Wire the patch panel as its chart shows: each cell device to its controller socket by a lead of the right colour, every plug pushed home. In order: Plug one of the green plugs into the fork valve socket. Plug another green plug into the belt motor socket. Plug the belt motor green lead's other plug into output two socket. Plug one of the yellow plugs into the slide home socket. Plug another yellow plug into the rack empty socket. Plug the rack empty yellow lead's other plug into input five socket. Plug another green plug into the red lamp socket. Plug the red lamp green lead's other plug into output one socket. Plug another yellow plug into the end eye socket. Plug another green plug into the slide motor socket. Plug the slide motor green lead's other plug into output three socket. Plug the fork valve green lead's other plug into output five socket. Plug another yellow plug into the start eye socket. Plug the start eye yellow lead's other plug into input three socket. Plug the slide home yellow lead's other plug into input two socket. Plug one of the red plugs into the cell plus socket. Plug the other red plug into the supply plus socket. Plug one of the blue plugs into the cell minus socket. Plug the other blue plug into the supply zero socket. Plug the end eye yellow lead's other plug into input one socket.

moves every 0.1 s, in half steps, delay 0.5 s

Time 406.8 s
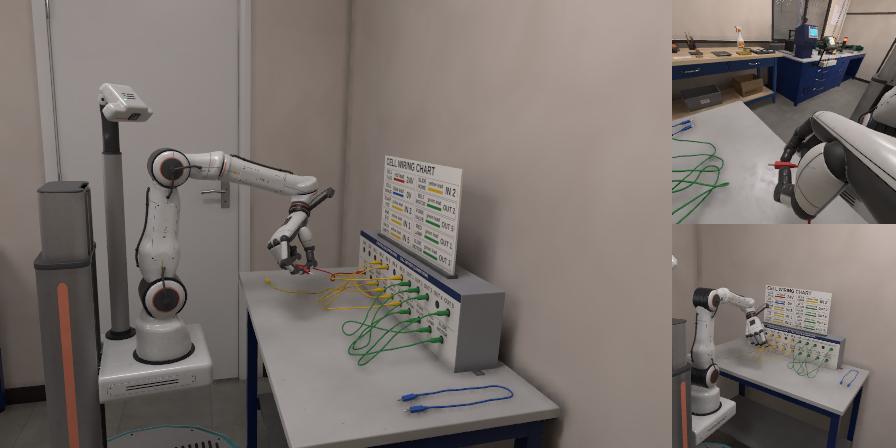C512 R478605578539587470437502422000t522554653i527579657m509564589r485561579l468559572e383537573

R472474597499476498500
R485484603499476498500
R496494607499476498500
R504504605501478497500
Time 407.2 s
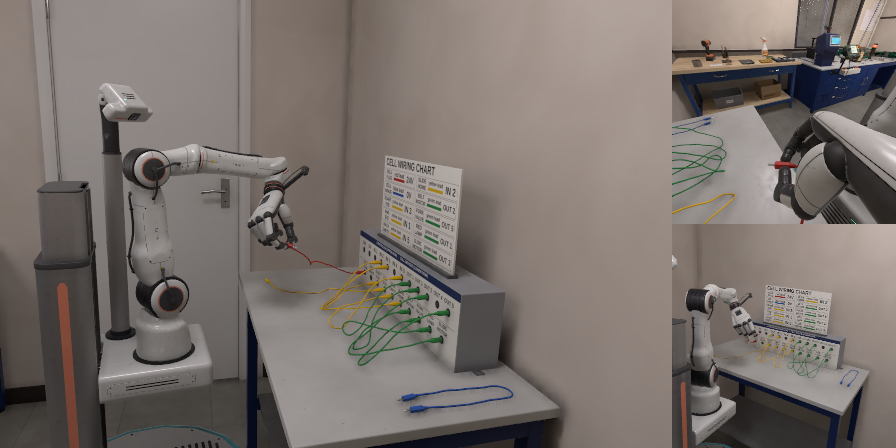C512 R466592593546586477454501411000t522554653i527579657m509564589r485561579l468559572e375537566

R514508602501478497500
R521512602503476496500
R533516600504474498500
R546518591504476498500
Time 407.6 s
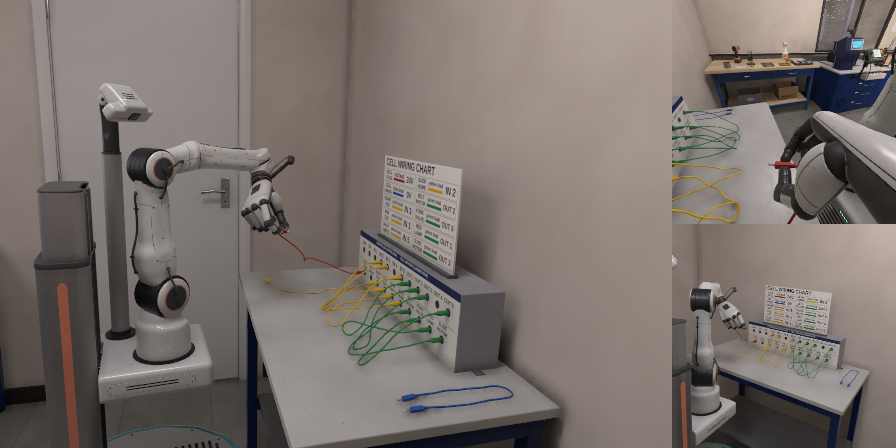C512 R462588616551584484471500404000t522554653i527579657m509564589r485561579l468559572e381537571

R563522580503476496500
R574526570503476496500t506519490
R584526555504476495500
R592528544504476495500
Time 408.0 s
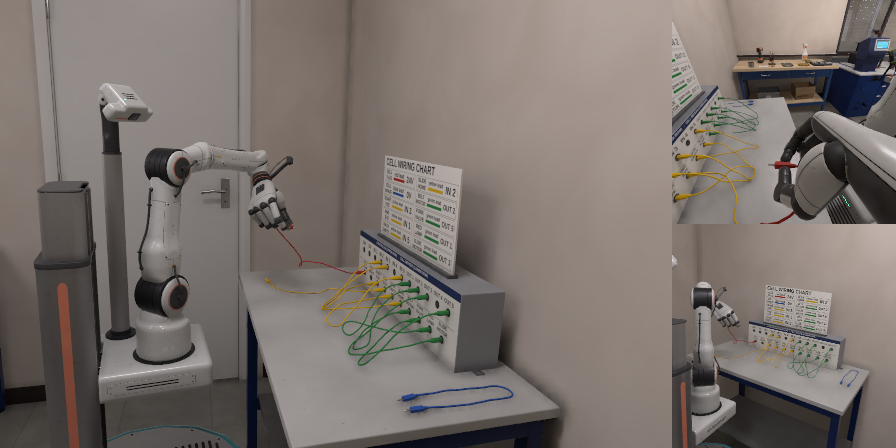C512 R467591638555583492487499401000t522554653i527579657m509564589r485561579l468559572e387538584

R592532537504476495500
R592538537504476495500
R589544534503478496500
R582548531503480496500
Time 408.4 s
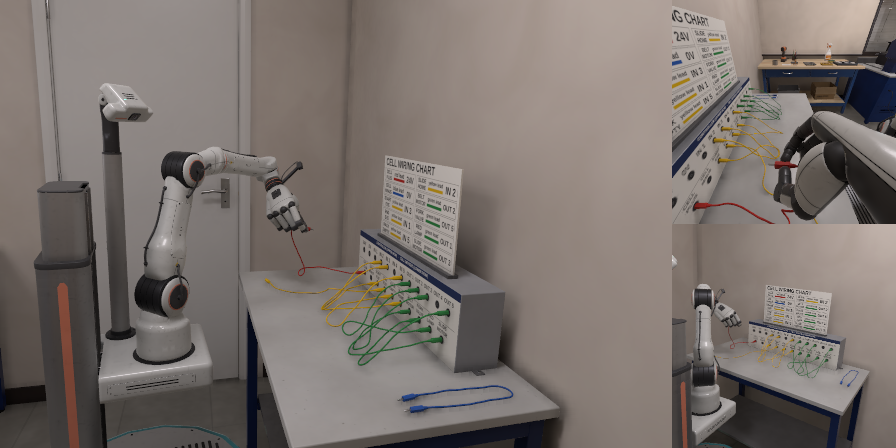C512 R483597654557582501503499400000t522554653i527579657m509564589r485561579l468559572e394541596

R569548527503484496500
R553542522504490498500
R534528516
R517514507
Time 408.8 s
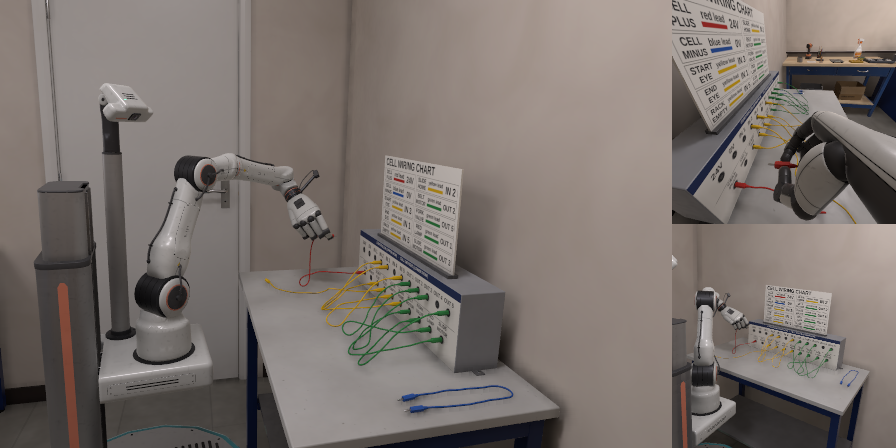C512 R503605663557582510518500402000t522554653i527579657m509564589r485561579l468559572e401544602

R508506502
R504502500t506515493i502484491
Rt505511495i501488493m500500498r500501498l500501499
R499500498t505508497i502491495m500500499
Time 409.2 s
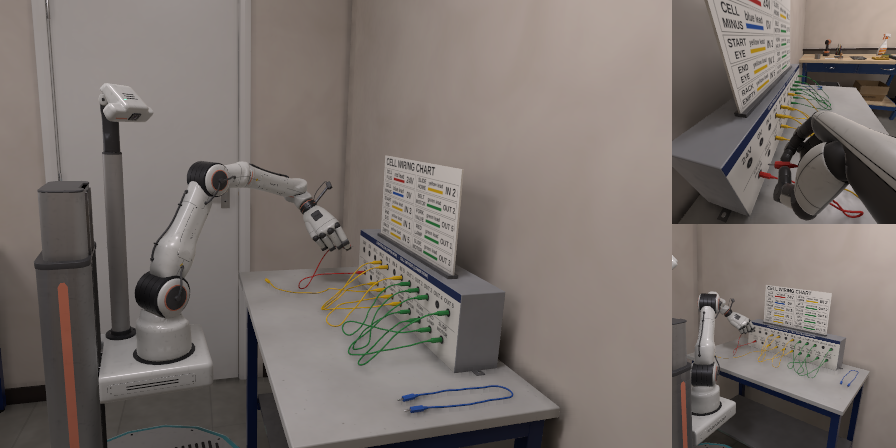C512 R515614669556581515525500403000t522554653i527579657m509564589r485561579l468559572e406547607

Ri502491495r500500499l501500500
Rm500500501r500500501
hold
hold
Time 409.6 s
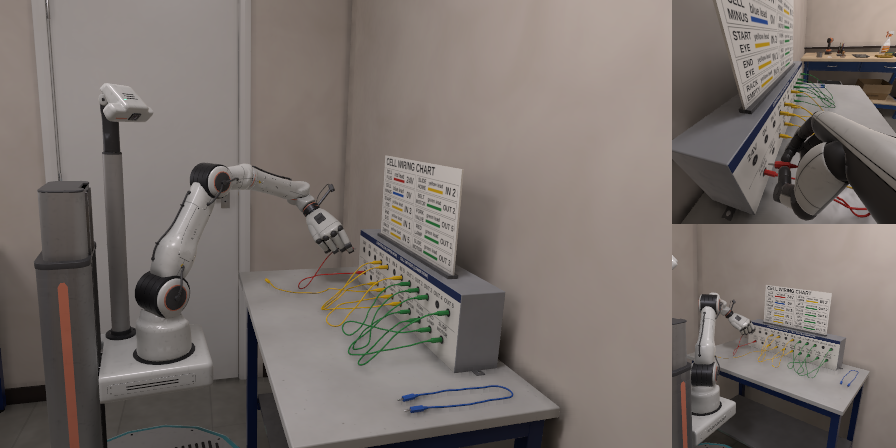C512 R517616670557581516526501403000t523553653i526580657m509564588r486562579l468560571e408549608

R488496495
R477496494
R462504505500494500500
R453518518499488503500
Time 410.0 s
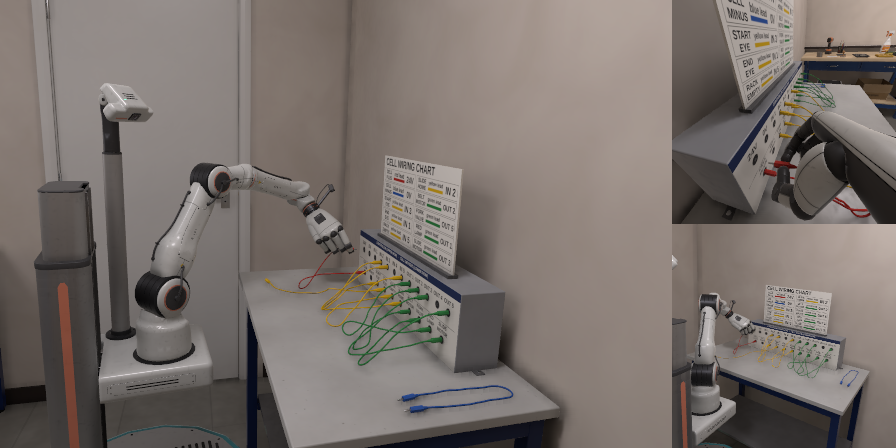C512 R516616670557581516526501403000t525553654i526580657m509564588r486562579l469560571e408549608

R459522542497478506500t502510496i502489494m500500501l501500501
R469522560496470509500t502512495i502487493
R476516565497468511500t502514494i502485492r500499500
R480514561497466511500t503516492i503483490
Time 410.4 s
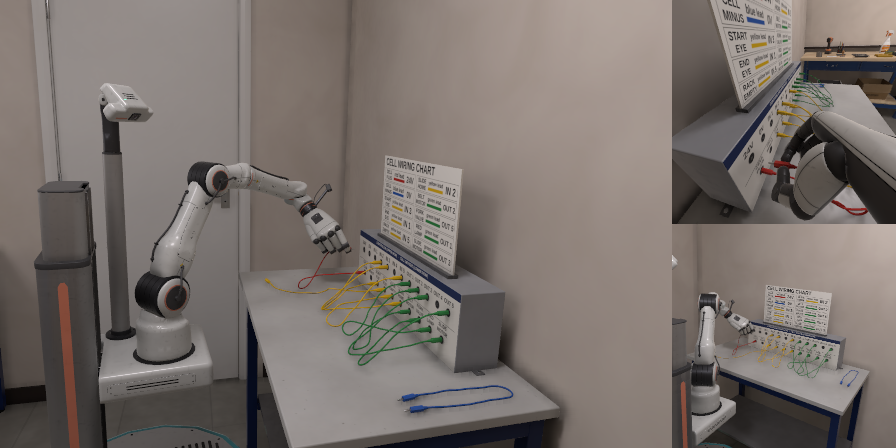C512 R512616670556581517528501404000t525553654i526580657m509564588r486562579l469560571e405547607

R482524555496464509500t504518492i504482489
R485540544495464507500t504520490i504480487
R488556533495464507500
R493566524495466507500t504519491
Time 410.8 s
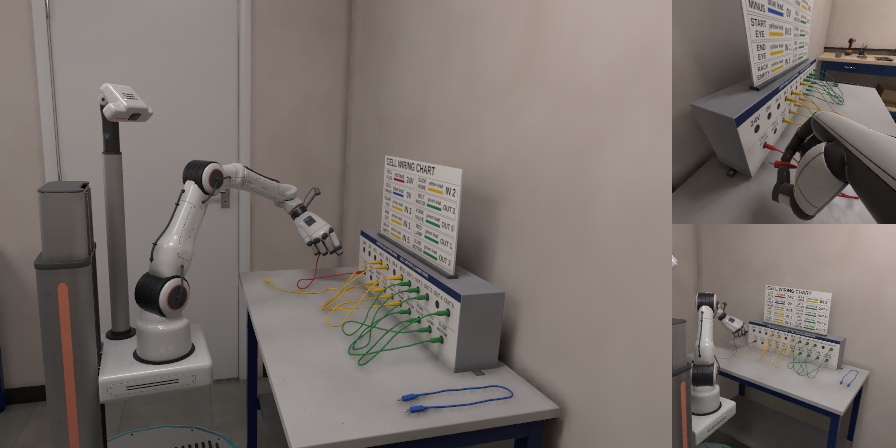C512 R504622683548584525546500411000t524553653i526580657m509564589r486562579l469560572e403547608

R496570518497470506500
R496568514497476506500
R497548506499486503500
R499528498
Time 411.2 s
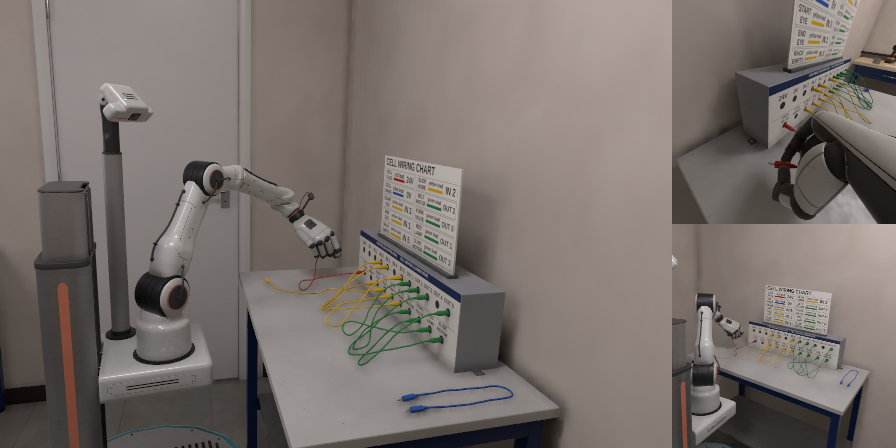C512 R500631694535588531568499427000t524554653i528580657m509564589r486561579l469560572e402547609

R500514496
R499508498t503518492i501481489
Rt503514494i501485492m500500498r499501498l500500499
Rt502509496i499489494
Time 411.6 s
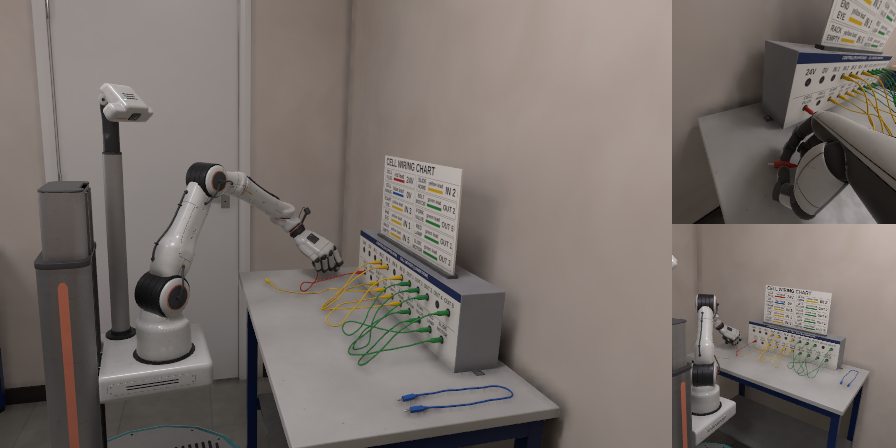C512 R498645698526591534580500440000t524553653i528580657m509564589r486561579l469560572e404549611

Rt503508497i498490495
Rm500500501r500501500
Rr500500501l501500501
hold
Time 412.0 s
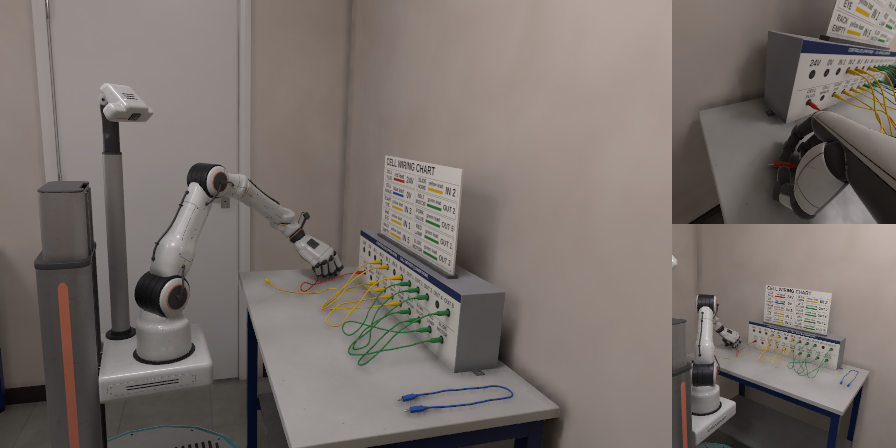C512 R499648698526590534580500440000t523554653i530579657m509564589r486561579l469560572e405549611

hold
Rt502505498i500495496m500498505r500499502l501498503
Rt502497499i499503498m500497510r500497509l502495506
Rt502493501i499508499m500498515r500498509l501498508
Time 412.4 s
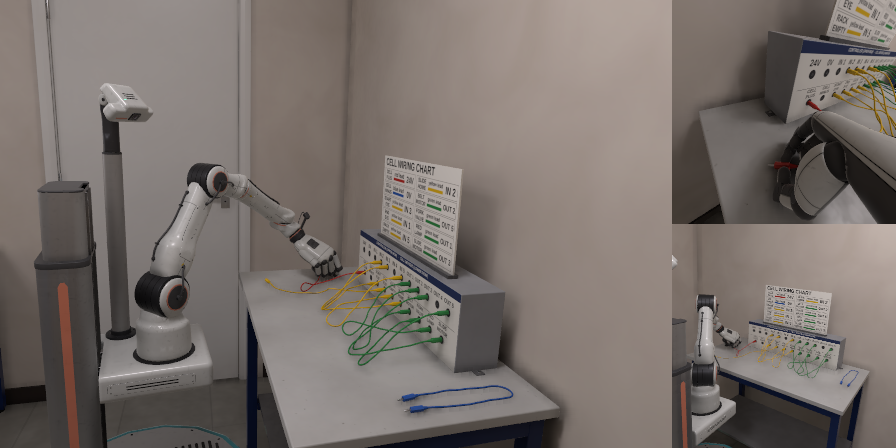C512 R499648698526590534580500440000t523553654i527580657m509564588r486562579l468560572e405549611

Rt502493501i499508500r500499505l501499506
Rt500495501m500501506r500500503l500500503
Rt500498500m500501502r500500503l500500502
Rr500500503l500500503
Ri500499500r500500503
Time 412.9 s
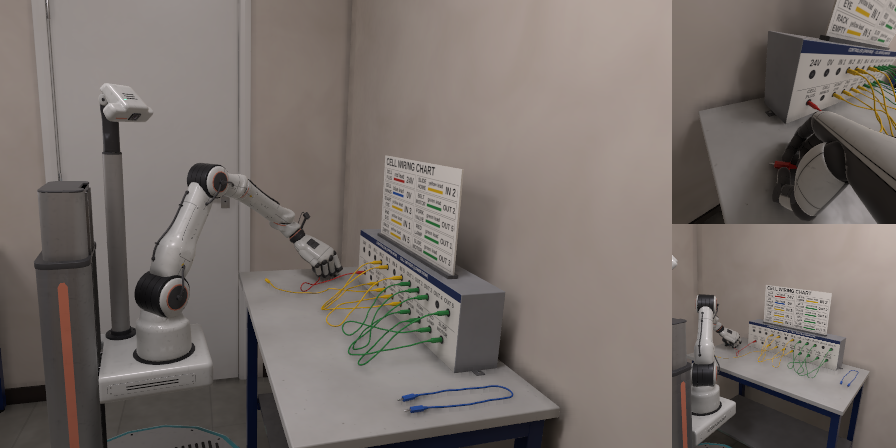C512 R499648698526590534580500440000t524551653i526582656m509561596r486559585l470556577e405549611

Rr500499502l501500502
hold
Rr500499501
Rr500499501
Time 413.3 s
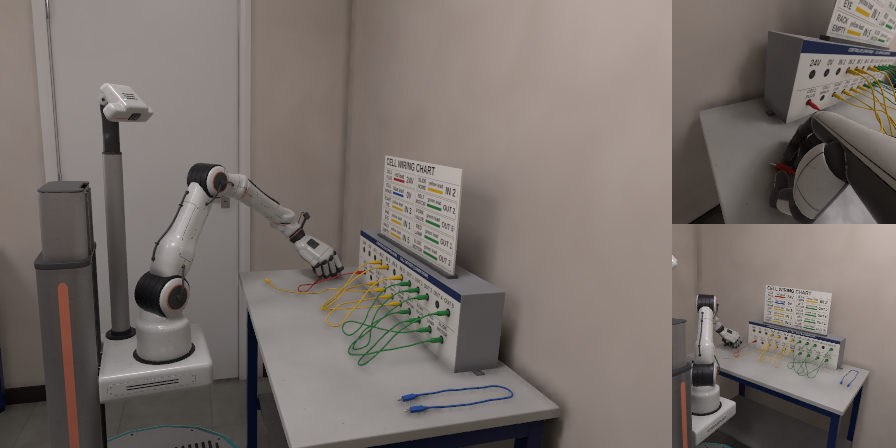C512 R499648698526590534580500440010t524544654i525589657m509562605r486559591l469556582e405549611

R499488498
R498478496l500499500
R494466489
R488460482
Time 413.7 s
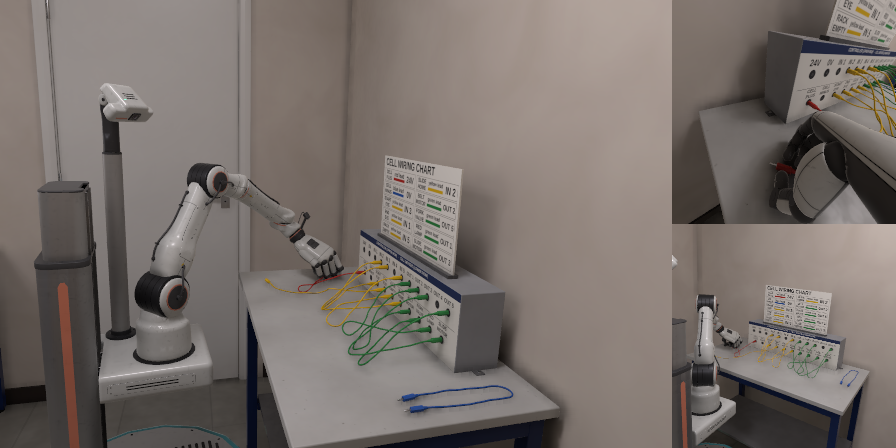C512 R499648698526590534580500440010t524545654i525589657m509562605r486558593l470556584e405549611

R481462474
R478470471
R483480477
R490488485
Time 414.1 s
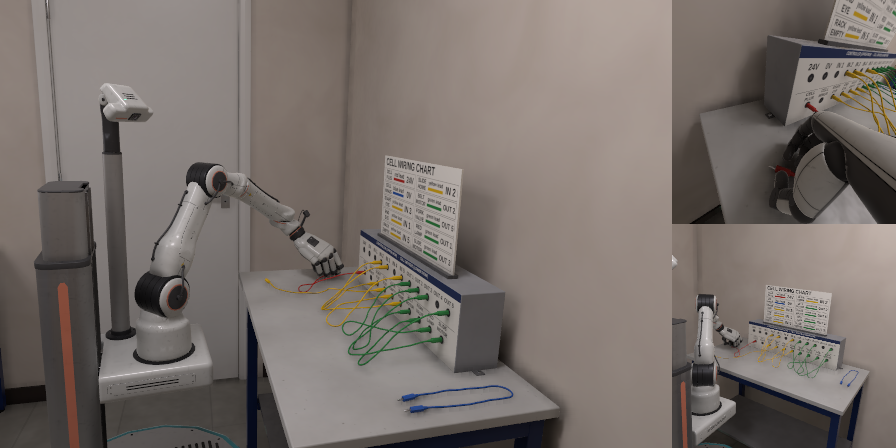C512 R498644697526590534580500440010t524545654i525589657m509562605r486557594l470555584e403548609

R494494492
R497496495
hold
R498498496
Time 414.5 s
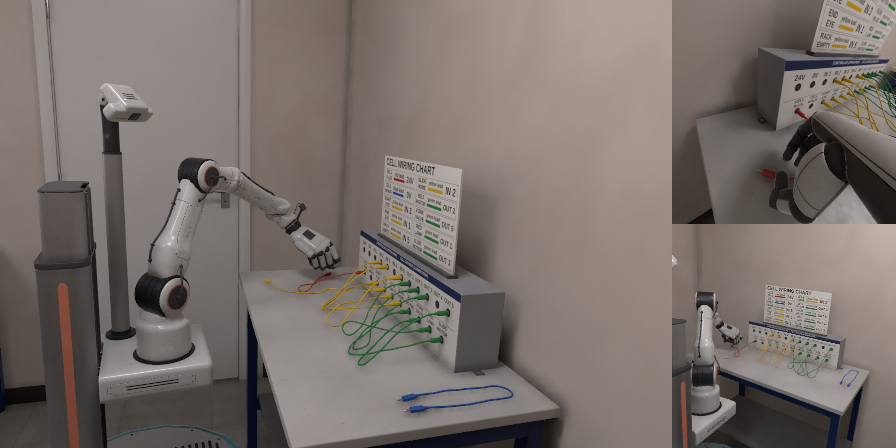C512 R494637692526590535580500440010t524545654i525589657m509562605r486557594l469555584e399544603

hold
hold
hold
R505504504
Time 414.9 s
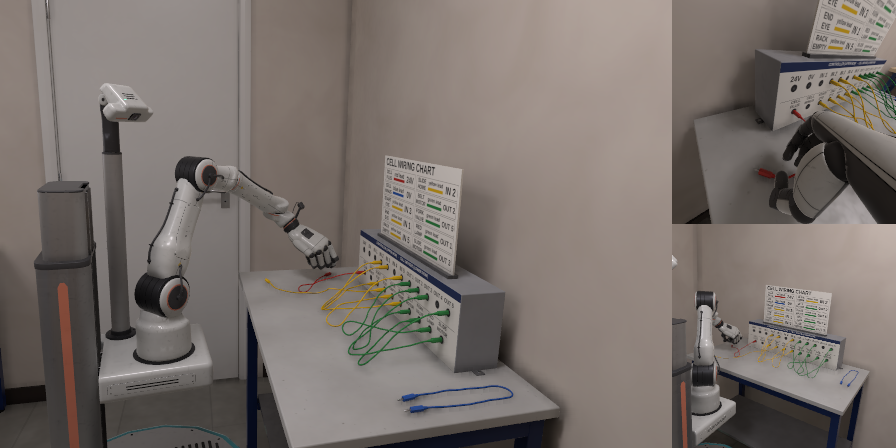C512 R493637691526590534580500440010t524545654i525589657m509562605r486557594l469555584e399544602

R509514513500498500500
R514528522500494500500
R516536526500494500500
R512534518
R506528508
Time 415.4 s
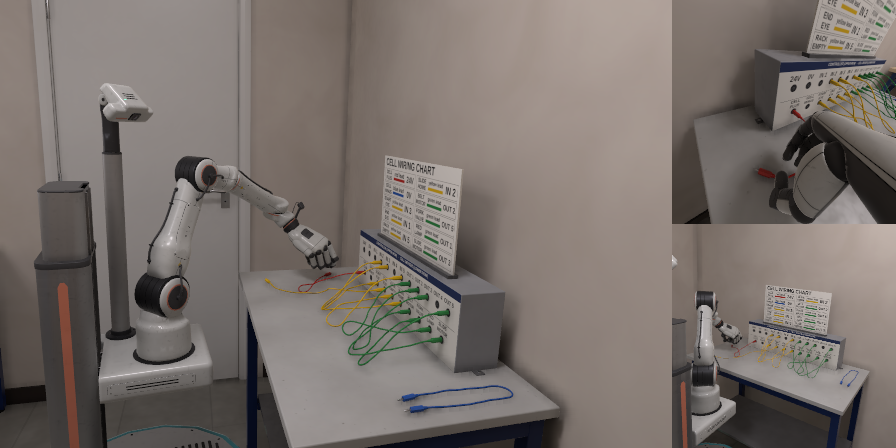C512 R494637691526590534580500440010t524545654i525589657m509562605r486557594l469555584e399544603

R501522502
R500516500
R499506498
hold
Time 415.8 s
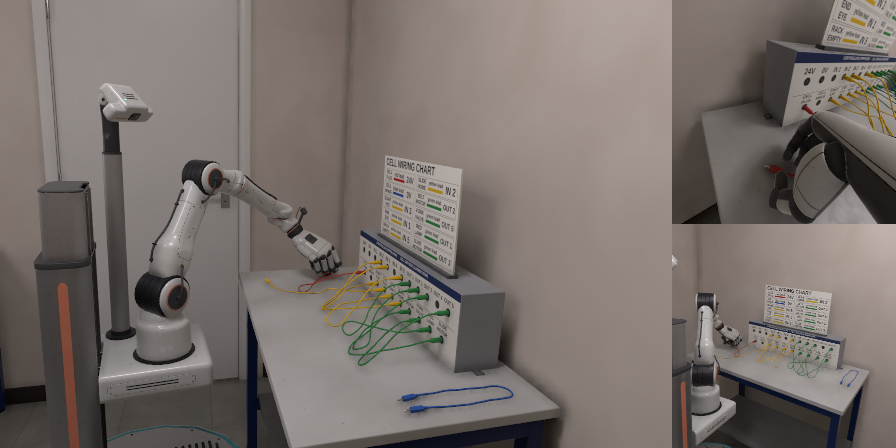C512 R497645697524591534582500442010t524545654i525589657m509562605r486557594l469555584e403547608

R499502498
hold
Rt500502500i500498500
Rt499504500i500495500
